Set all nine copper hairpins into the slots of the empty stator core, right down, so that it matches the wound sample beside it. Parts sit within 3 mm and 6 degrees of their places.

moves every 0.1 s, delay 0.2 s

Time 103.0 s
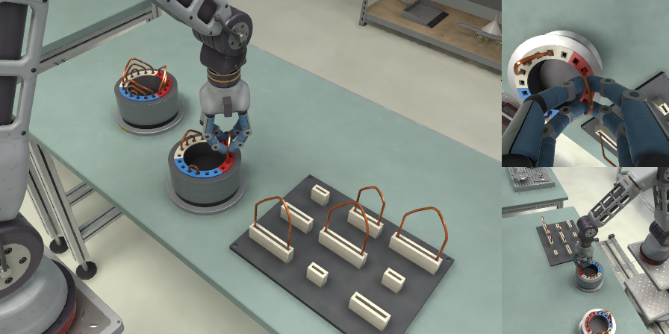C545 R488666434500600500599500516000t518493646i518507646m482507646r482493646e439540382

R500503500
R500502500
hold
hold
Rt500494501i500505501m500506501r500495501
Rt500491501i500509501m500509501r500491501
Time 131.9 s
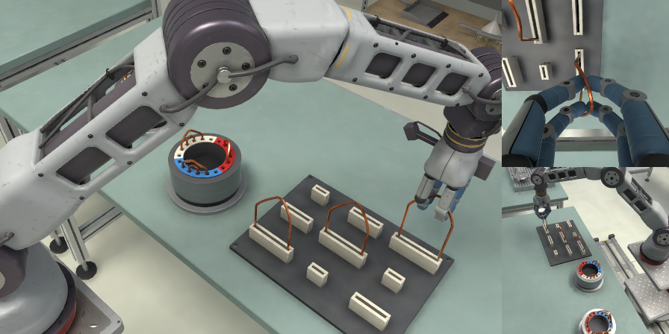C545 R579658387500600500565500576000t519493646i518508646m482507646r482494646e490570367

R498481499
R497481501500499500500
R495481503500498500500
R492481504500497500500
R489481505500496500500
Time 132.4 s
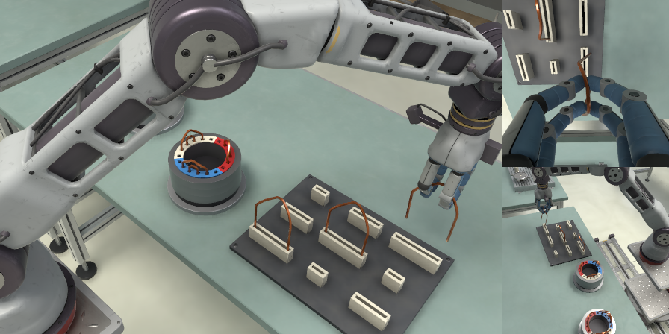C545 R577648385500600500565500576000t519493646i518507646m482507646r482494646e486566366

R486482507500495500500
R484482509500494500500
R481483511500493500500
R478485511500491500500
R475487512500490500500
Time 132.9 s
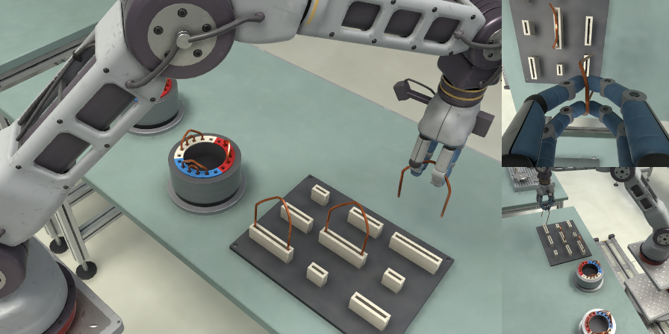C545 R571638389501600500558500581000t519493646i518507646m482507646r482494646e480560367

R472489514500489501500
R470492516500488501500
R468495516500488500500
R466497516500487500500
R465498516500487501500
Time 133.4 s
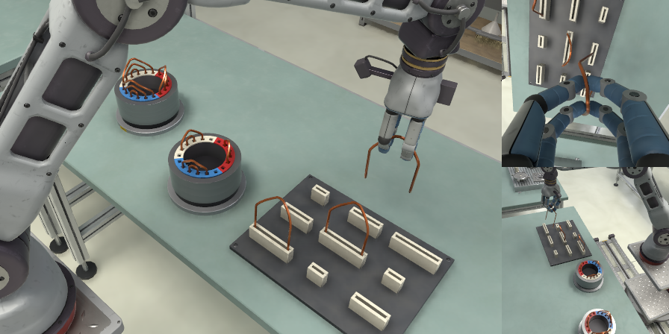C545 R558632395500600500544500590000t519493646i518507646m482507646r482494646e468550368

R466499518500487501500
R465499518500487500500
R465500518500487500500
R466501517500487501500
R467501517500487501500
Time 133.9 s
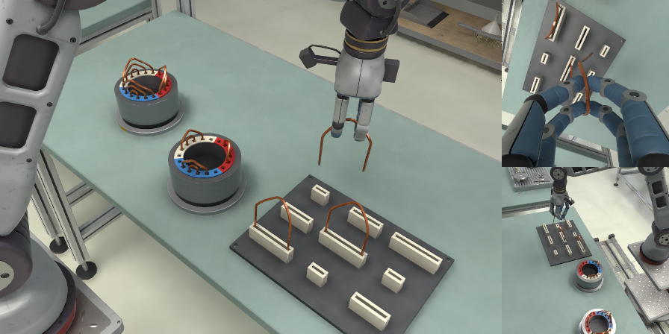C545 R540631404500600500521500598000t519493646i518507646m482507646r482494646e454542369

R466499517500487500500
R466499518500486500500
R466499518501486500500
R465499519501487501500
R464499518500487501500
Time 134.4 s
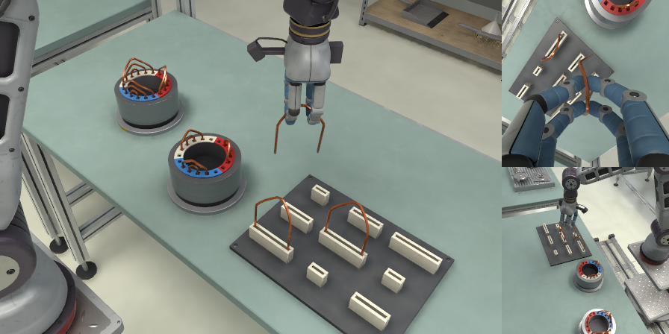C545 R519631414501600500493500600000t519493646i518507646m482507646r482494646e442538369

R465500518500487500500
R465499517500487500500
R466499517500487501500
R467499517500487501500
R469500516500488500500
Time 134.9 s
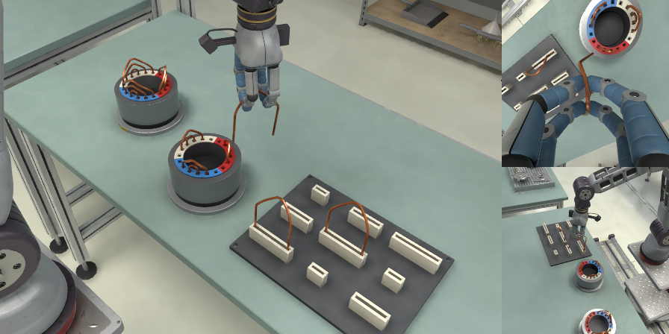C545 R500630423501600500469500595000t519493646i518507646m482507646r482494646e431534368

R471501514500489500500
R473501513500490501500
R476501512500491501500
R479502511501492500500
R483504509501493500500
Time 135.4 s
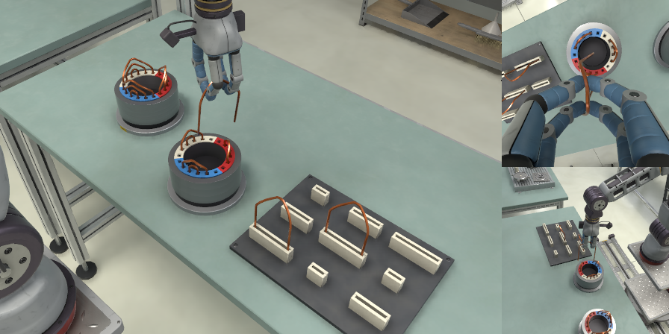C545 R485630431501600500450501587000t519493646i518507646m482507646r482494646e424533367

R486507508500494501500
R488509507500496501500
R491510505500497500500
R494511503500497500500
R496512502
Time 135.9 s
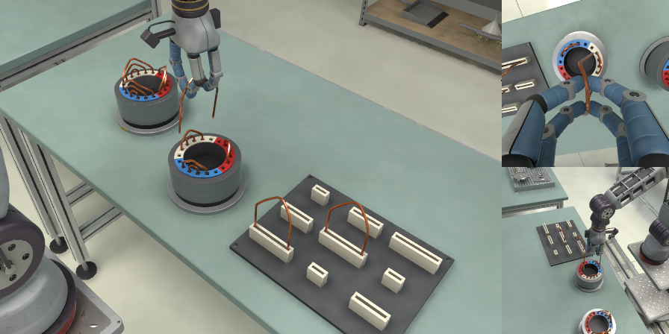C545 R475633436500600500439500579000t519493646i518507646m482507646r482494646e422533368

R498512501
R500512500
R500511500
R500510500
R500509500
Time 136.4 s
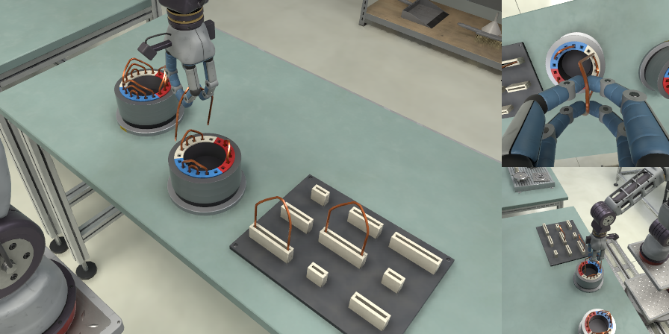C545 R473640437500600500437500578000t519493646i518507646m482507646r482494646e423533370

R501508500
R500505500
R500503500
hold
R500501500
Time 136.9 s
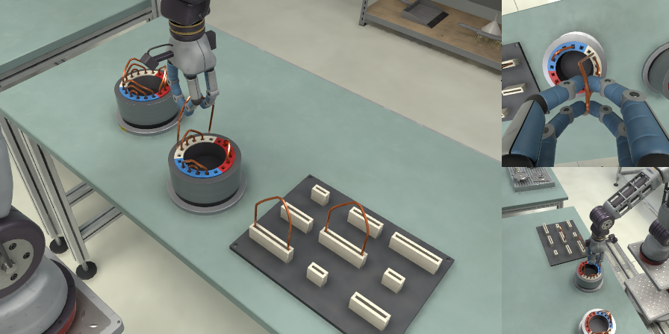C545 R473644437500600500437500578000t519493646i518507646m482507646r482494646e425534372

hold
hold
hold
hold
hold
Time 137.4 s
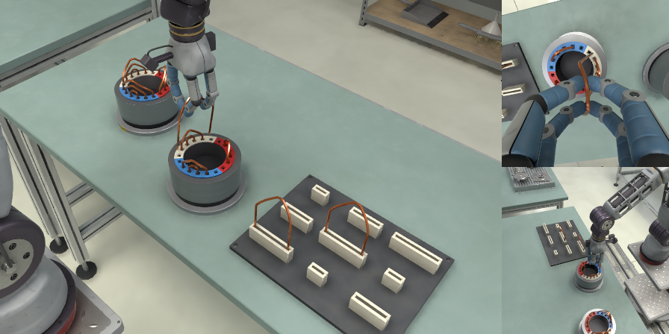C545 R473645437500600500437500578000t519493646i518507646m482507646r482494646e425534372

hold
hold
hold
hold
R500500499
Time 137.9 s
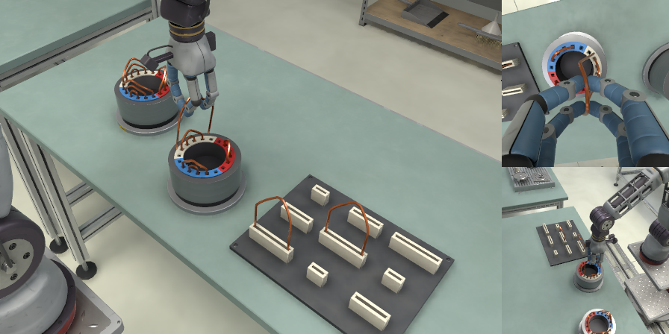C545 R473645437500600500437500578000t519493646i518507646m482507646r482494646e425534372

R501501499
R501502498
R501503498
R501502498
R501502498
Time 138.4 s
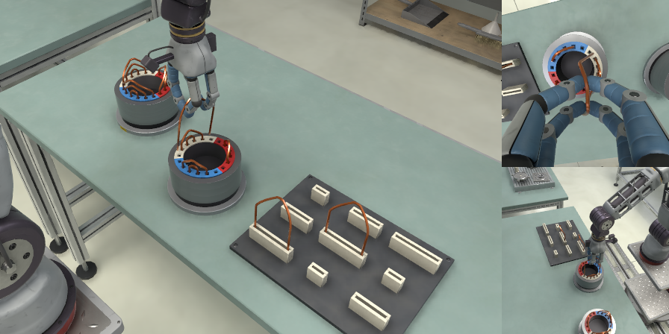C545 R473645437500600500437500578000t519493646i518507646m482507646r482494646e425534372

R501502498
R501502498
R501502498
hold
hold
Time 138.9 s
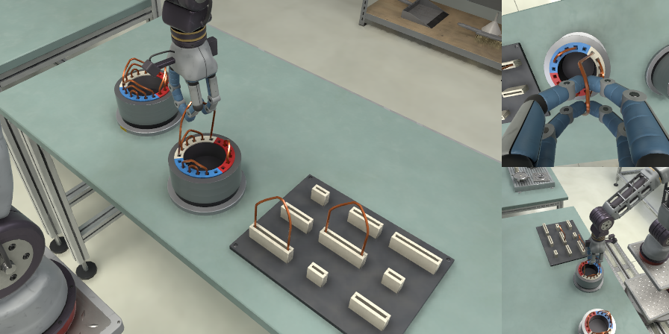C545 R474647436500600500437500578000t519493646i518507646m482507646r482494646e425534372

R500500500
hold
hold
hold
hold
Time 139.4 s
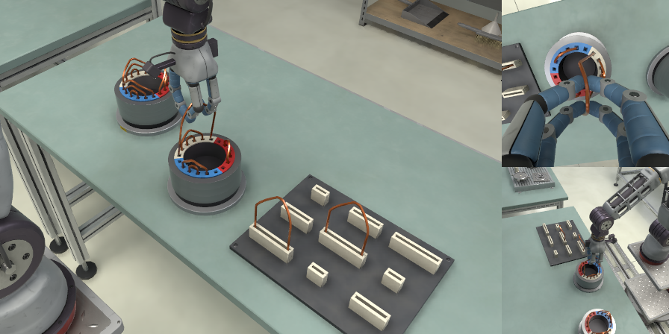C545 R474647435500600500437500578000t519493646i518507646m482507646r482494646e425534372

hold
hold
R500501500
hold
R500502500
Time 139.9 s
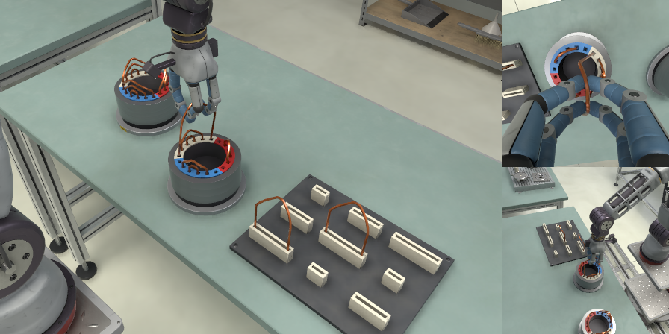C545 R474647435500600500437500578000t519493646i518507646m482507646r482494646e425534372

R500502500
R500503500
R500503500
R500503501
hold
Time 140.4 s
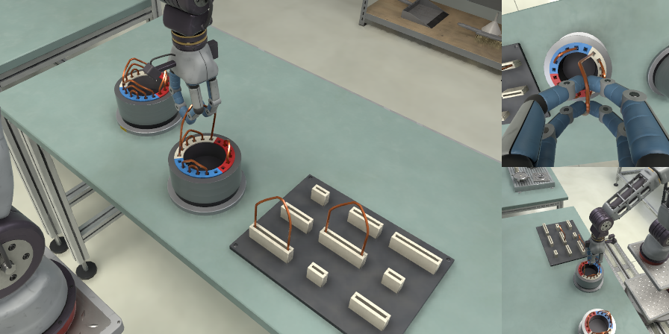C545 R474648435500600500437500578000t519493646i518507646m482507646r482494646e426534372

hold
hold
R499500501
R498500503
R497500504
R497500504
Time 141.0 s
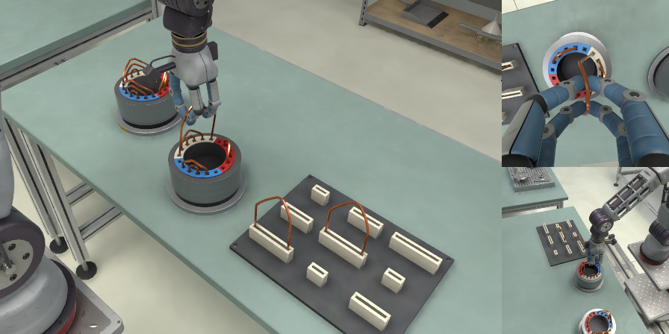C545 R473649436500600500437500578000t519493646i518507646m482507646r482494646e426534373

R497500504
R497500505
R496501505
R496501505
R497501505
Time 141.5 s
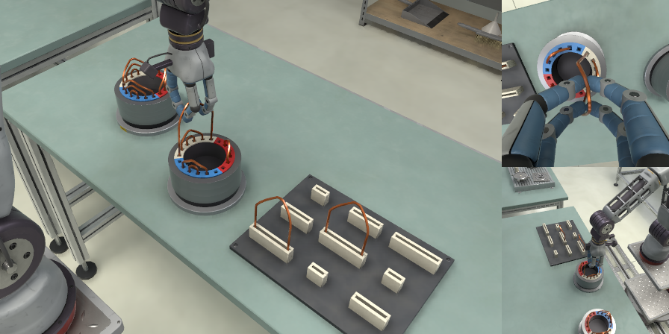C545 R472649438500600500437500578000t519493646i518507646m482507646r482494646e426534374

R497502504
R497502504
R498502503
R499502502
R499502501
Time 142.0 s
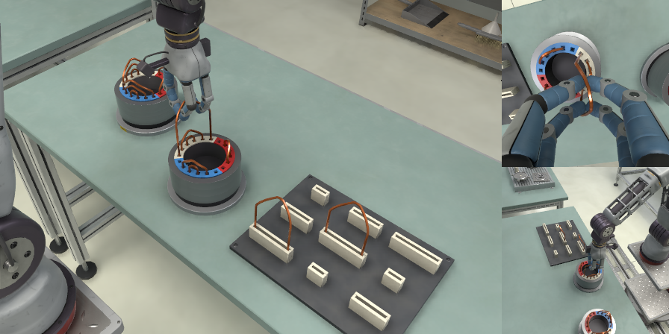C545 R470650441500600500437500578000t519493646i518507646m482507646r482494646e426535375

hold
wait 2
R500501500
R499502500
R499502500
R499503500
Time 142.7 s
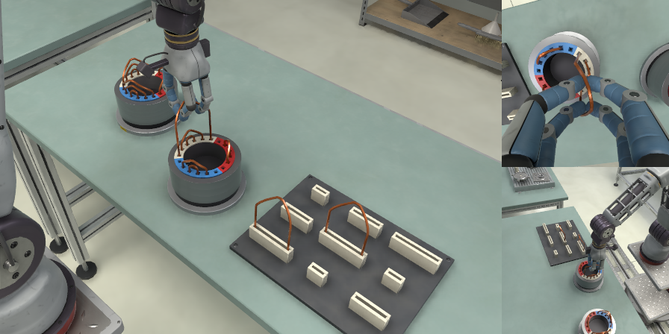C545 R470651441500600500437500578000t519493646i518507646m482507646r482494646e426535376

R500505500
R500506500
R500507500
R500508500
R500509500
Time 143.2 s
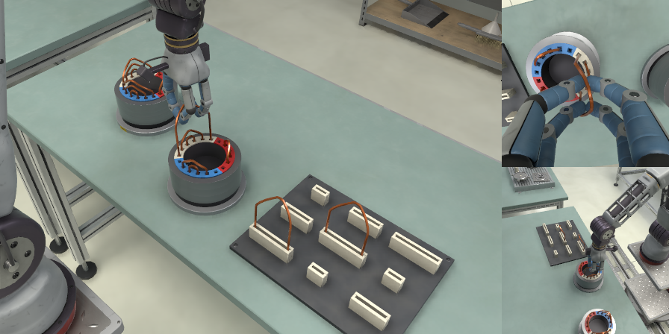C545 R469653441500600500437500578000t519493646i518507646m482507646r482494646e427535377

R500509500
R500510501
R500509501
R500509500
R500508499
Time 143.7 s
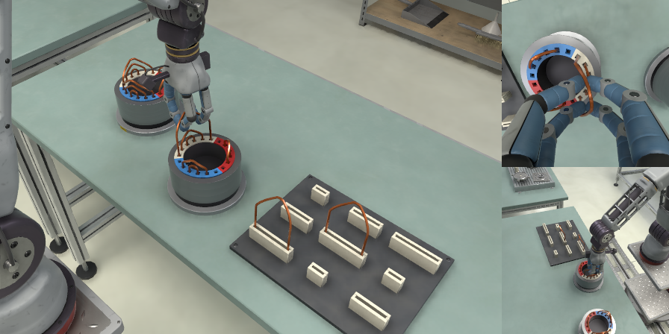C545 R469658441500600500437500578000t519493646i518507646m482507646r482494646e428536380

R500508500
R500507500
R500506500
R500504499
R500503500
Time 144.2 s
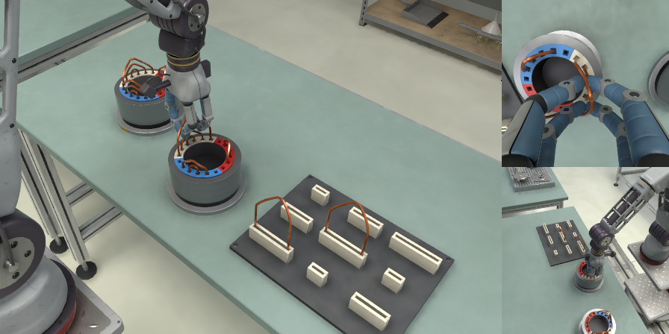C545 R469662441500600500437500578000t519493646i518507646m482507646r482494646e430538382

hold
hold
R500500500
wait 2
Rt499495501i500504501m500505501r500495501
Rt499492501i500508501m500508501r500491501
Rt500489500i500511500m500512500r500489500
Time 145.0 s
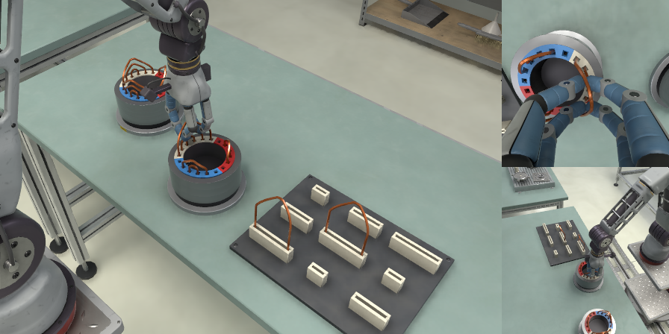C545 R469664441500600500437500578000t519493646i518507646m482507646r482494646e430538383

Rt500490500i500510500m500511500r500490500
Rm500507500
Rm500503500
hold
hold
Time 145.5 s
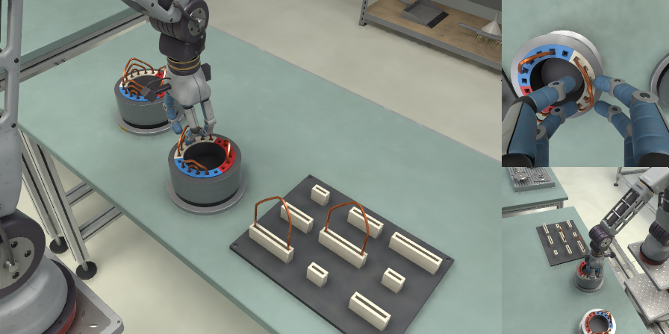C545 R469664441500600500437500578023t518480647i518519646m482520647r482481647e430538383

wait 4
R500498500
R500495500
R500491501
R500488501500501500500
R501486499
R503485497500502500500
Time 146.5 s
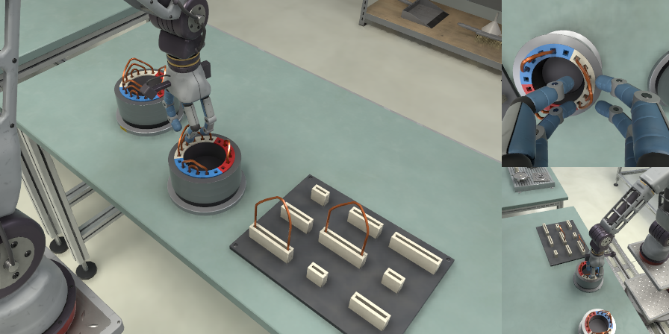C545 R469662441500600500437500578025t518479647i518520647m482521646r482480647e430537382

R505485494500504500500
R506486492500506500500
R509490490500509500500
R511493487500511500500
R513496484500513500500
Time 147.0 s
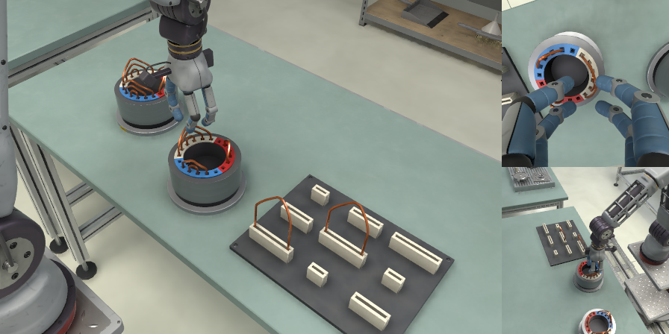C545 R471654439500600500442500581025t518479647i518520647m482521646r482480647e427535376

R515499481500515500500
R518500479500517500500
R520500477500518500500
R521500477499518500500
R520500477499519500500
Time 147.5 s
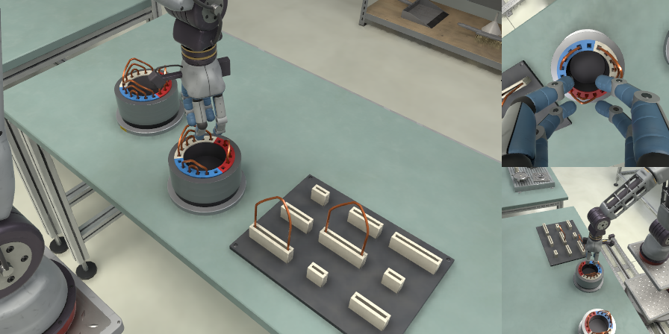C545 R479652430500600501465499594025t518479647i518520647m482521646r482480647e428534372

R519499477500519500500
R519500477500519500500
R520501478499518500500
R521501478499518499500
R520500477500519499500
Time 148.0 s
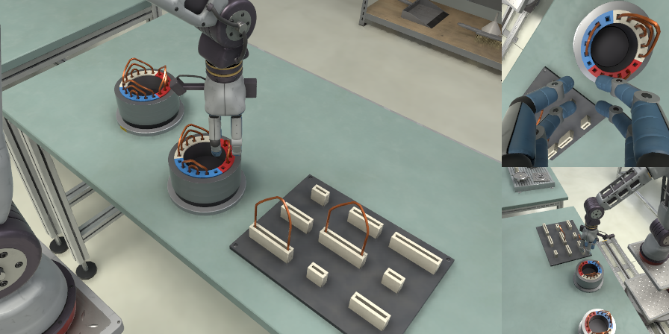C545 R490652418500600501499499600025t518479647i518520647m482521646r482480647e431534368

R520500477500519500500
R520500477500519500500
R520500478500518500500
R518500479499517500500
R517501480499516500500
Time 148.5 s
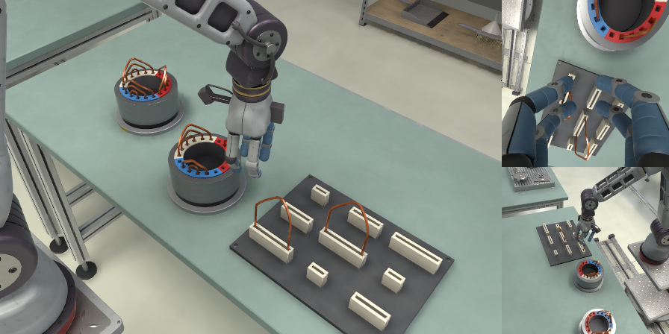C545 R501652406500600501534500594025t518479647i518520647m482521646r482480647e435535366

R515501483500514499500
R513501486500512499500
R510504489499509500500
R507507491500507500500
R505511495500505500500
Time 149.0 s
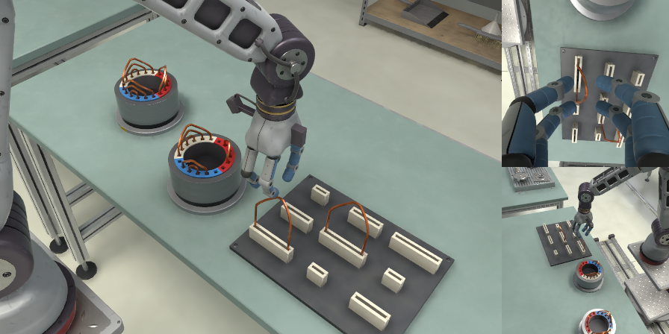C545 R510652396500600500559500581025t518479647i518520647m482521646r482480647e439536363

R503513496
R501516498500501500500
R500515499
R500516500
R499515500
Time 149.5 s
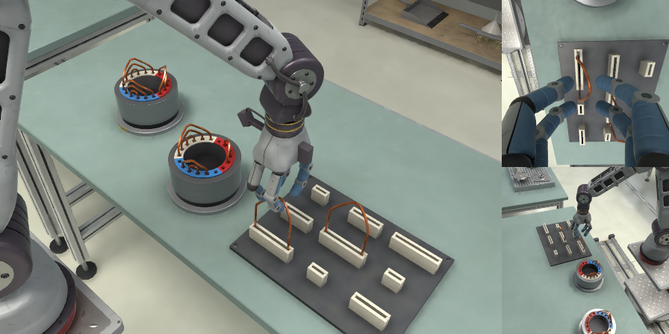C545 R512658393500600500565500576025t518479647i518520647m482521646r482480647e444537364

R499515500
R500512500
R501508500
R500505500
hold
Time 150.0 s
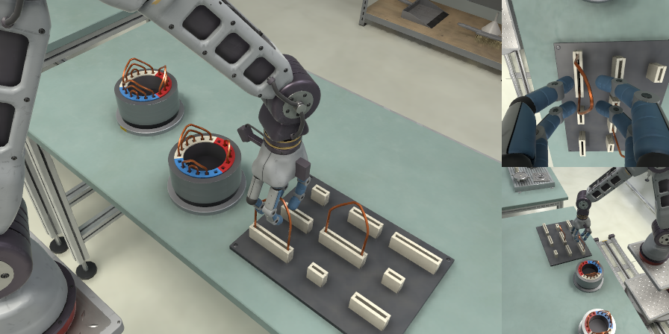C545 R512666393500600500565500576025t518479647i518520647m482521646r482480647e448539366

hold
hold
Rt500508500i500496501m500496501r500505500
hold
Rt500509500i500495501m500495501r500505501
Rt500509499i500494500m500494500r500506500
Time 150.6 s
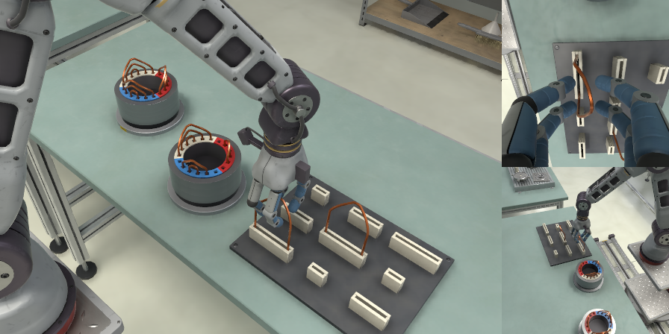C545 R512667393500600500565500576020t518483647i518519647m482519647r482482647e449540366

Ri500493499m500493499r500506499
Ri500492498m500493498r500508498
Ri500493498m500493498r500506498
hold
hold
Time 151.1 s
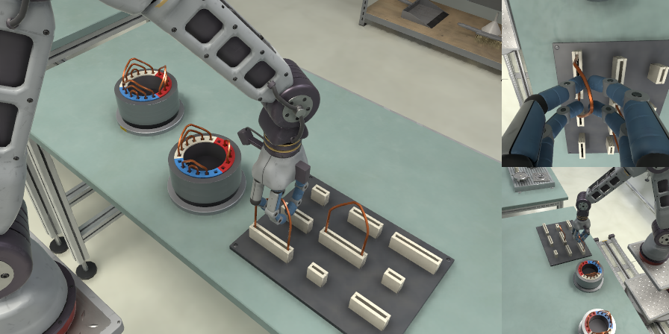C545 R512667393500600500565500576000t518494646i518510646m482510646r482491646e449540366

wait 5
R500499500
R500497500
R500495500
R500492501
R500489501
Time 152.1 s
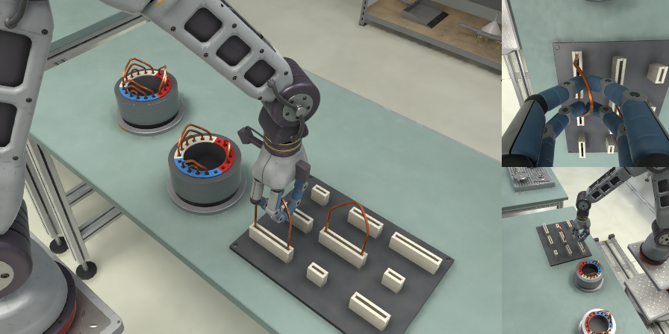C545 R512667393500600500565500576000t518493646i518508646m482507646r482493645e449540366

R500487500
R500485498
R499483497
R497482496
R495482495
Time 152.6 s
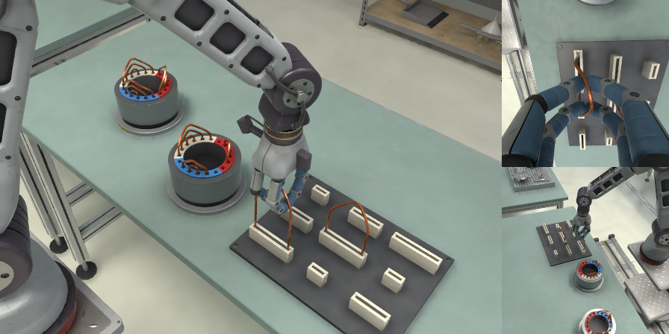C545 R512660392500600500565500576000t518493646i518507646m482507646r482493645e445538365

R496481496
R497481498
R498481500499501500500
R498481502
R497481504500502500500
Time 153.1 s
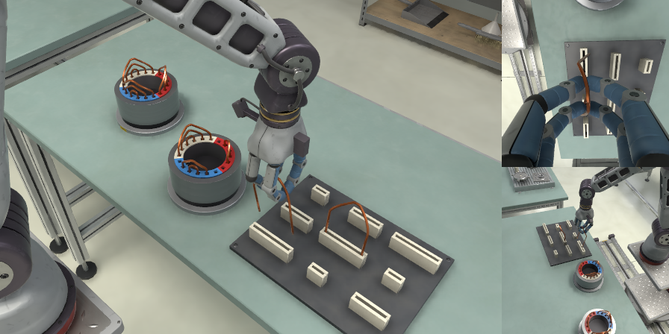C545 R510650391500600500565500576000t518493646i518507646m482507646r482493645e438535361

R495481506500503500500
R494482509500504500500
R493483511500505500500
R491484513500507500500
R490486516500508500500
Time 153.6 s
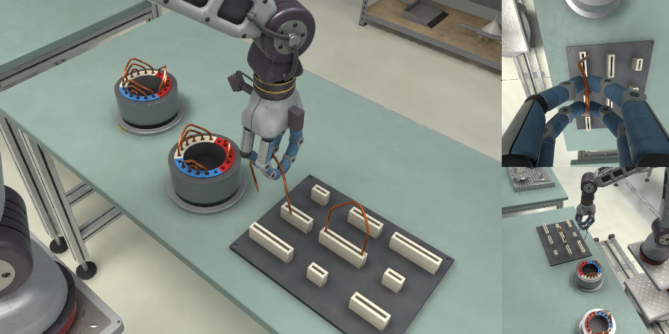C545 R508640394500600500569500572000t518493646i518507646m482507646r482493645e432533360

R488489518500509501500
R487492519501509501500
R486494520501509500500
R486496520500509500500
R486499521500510500500
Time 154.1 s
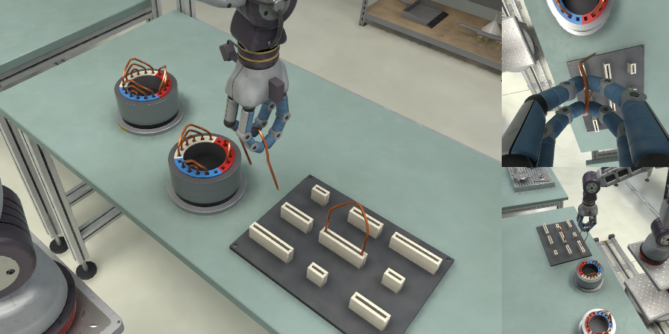C545 R502634403500600500580500560000t518493646i518507646m482507646r482493645e427532360

R486500522500510500500
R486500521500509500500
R486500520501509500500
R486500519501510500500
R486501519500510500500
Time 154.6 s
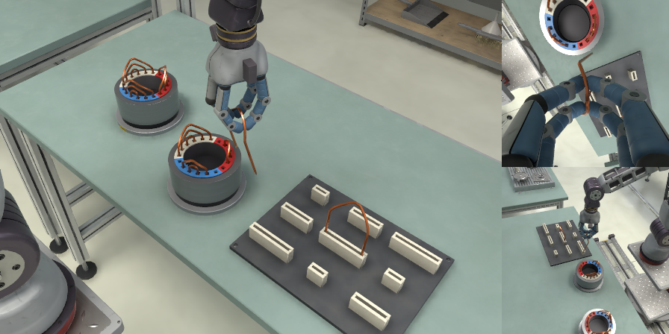C545 R494633414500600499589500545000t518493646i518507646m482507646r482493645e425532362

R487501520500509501500
R487501520501509501500
R488500519501509500500
R488500518500508500500
R490500515500507500500
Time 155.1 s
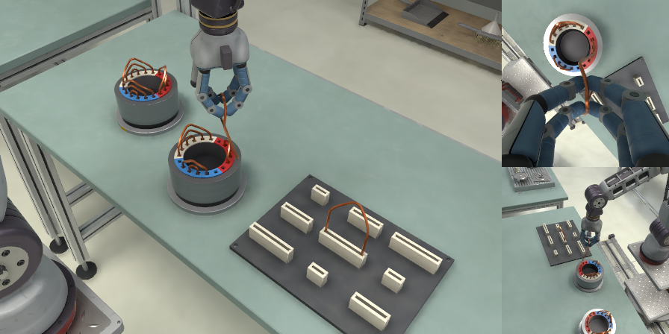C545 R486633425500600500596500528000t518493646i518507646m482507646r482493645e424532364

R492500512500506500500
R493500510500505500500
R495502509500503500500
R497503505501502500500
R498505503
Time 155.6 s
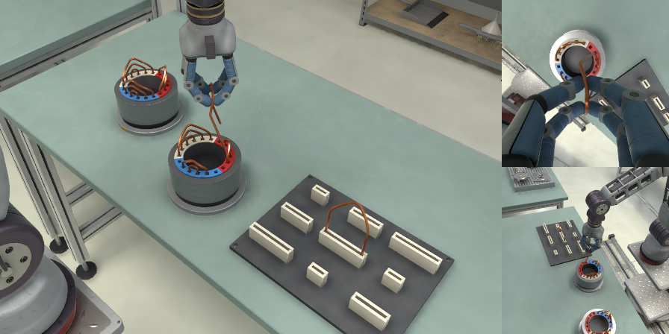C545 R481634432500600499599500517000t518493646i518507646m482507646r482493645e424533367

R498507501
R499509500
R500509500
R500510500
R499510500
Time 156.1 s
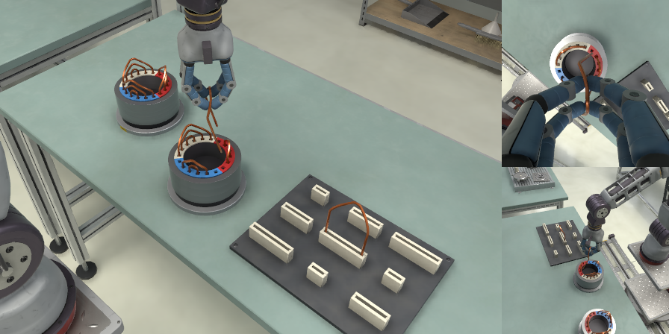C545 R481637433500600500599500516000t518493646i518507646m482507646r482493645e425533368

R500510501
R500510501
R500510500
R500509500
R500507500
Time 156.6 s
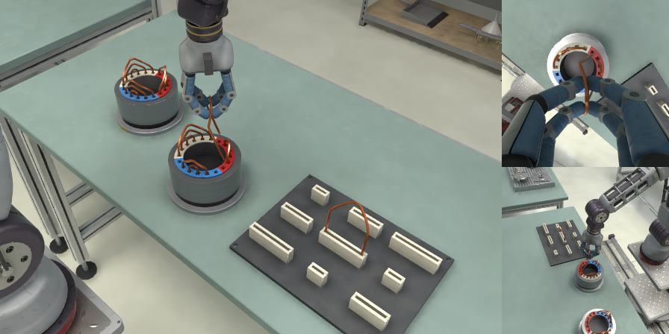C545 R481643433500600500599500516000t518493646i518507646m482507646r482493645e426534370

R500504500
R501503500
hold
hold
hold
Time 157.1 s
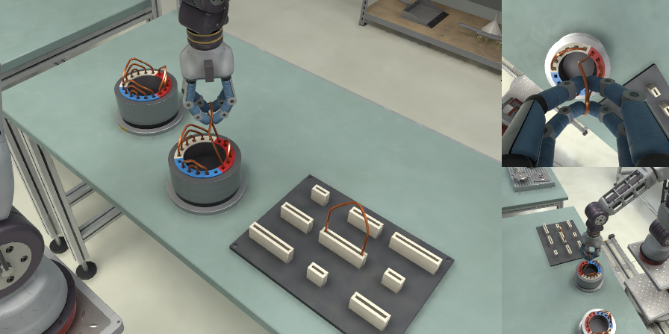C545 R481646433500600500599500516000t518493646i518507646m482507646r482493645e427534372

hold
hold
hold
hold
hold
